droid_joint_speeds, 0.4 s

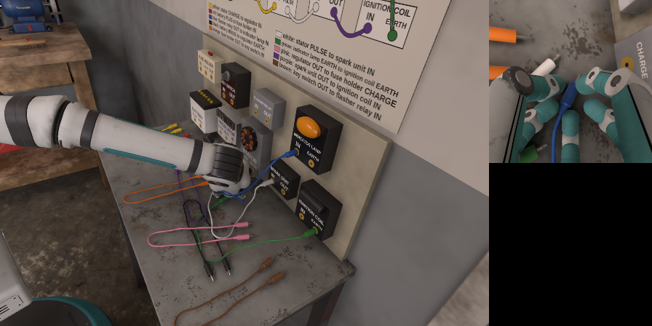R joints 38 28 82 48 67 12, 663 -252 24, 53 45 -72, 44 -87 -21, 27, tips 0 -22 147, 21 -7 146, 13 18 146, -12 17 146, -20 -6 146. Torso joints 348. Base. Camera 217 -711 553, 59 55 -59, 71 -70 5

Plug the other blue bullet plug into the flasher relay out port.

[0.00, 0.00, 0.00, 0.00, 0.00, 0.00, 0.79, 0.000, 0.004, 0.000, -0.005, 0.001, 0.000, -0.002, -0.003, 0.000, 0.008, -0.012, -0.003, 0.016, 0.005, -0.003, 0.000, 0.000, 0.000, 0.000]
